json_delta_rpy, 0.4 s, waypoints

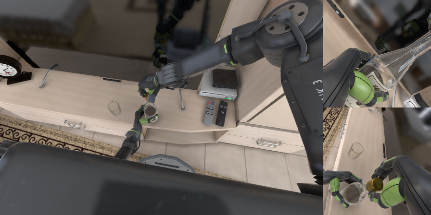R 435 133 243, 0 0 -100, 38 92 0, 24, tips 15 28 124, 24 68 125, 6 67 125, -10 43 56, -22 42 51. L 442 126 87, 67 -74 0, -74 -67 -2, 56, tips 15 -12 124, 21 -83 125, 4 -83 125, -13 -84 122, -28 -87 109. Camera 85 12 810, 47 8 -88, 17 -98 0

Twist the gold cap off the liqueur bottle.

{"right": {"position": {"x": 0.4, "y": 1.0, "z": 1.2}, "rotation": {"roll": 0.5, "pitch": 0.2, "yaw": 9.0}, "grip": 0.10, "thumb": {"thumb_x": 1.1, "thumb_y": 15.1, "thumb_z": -4.9}, "index": {"index_x": -1.2, "index_y": -8.6, "index_z": -2.1}, "middle": {"middle_x": -0.2, "middle_y": -7.1, "middle_z": -2.6}, "ring": {"ring_x": -0.2, "ring_y": -0.5, "ring_z": -0.1}, "little": {"little_x": 0.7, "little_y": -0.8, "little_z": 0.4}}, "left": {"position": {"x": 0.4, "y": 0.1, "z": 0.5}, "rotation": {"roll": 0.0, "pitch": 0.2, "yaw": -0.1}, "grip": 0.43, "thumb": {"thumb_x": 4.3, "thumb_y": -54.1, "thumb_z": -20.1}, "index": {"index_x": 0.1, "index_y": 31.7, "index_z": -6.9}, "middle": {"middle_x": 0.7, "middle_y": 16.7, "middle_z": -4.0}, "ring": {"ring_x": 0.3, "ring_y": 7.8, "ring_z": -0.6}, "little": {"little_x": 0.8, "little_y": 4.9, "little_z": 0.8}}}
